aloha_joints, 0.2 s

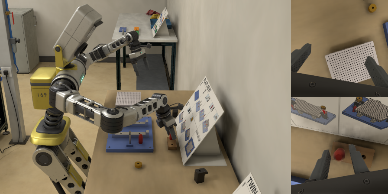R joints 83 40 -86 91 -106 71 30, 552 -157 44, 32 14 -94, 40 -92 0, 38. L joints 72 72 -43 114 -87 100 11, 415 318 203, 30 -16 -94, -48 -88 0, 110. Torso joints 380. Base. Camera 393 -1592 869, 2 92 -40, 100 -2 1
[1.250, 1.265, -0.742, 1.993, -1.516, 1.740, 0.193, 1.00, 1.447, 0.695, -1.505, 1.593, -1.843, 1.246, 0.517, 0.35, 0.380, 0.000, 0.000, 0.000]

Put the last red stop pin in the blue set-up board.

[1.250, 1.265, -0.742, 1.993, -1.516, 1.740, 0.193, 1.00, 1.447, 0.695, -1.505, 1.593, -1.842, 1.247, 0.516, 0.00, 0.380, 0.000, 0.000, 0.000]
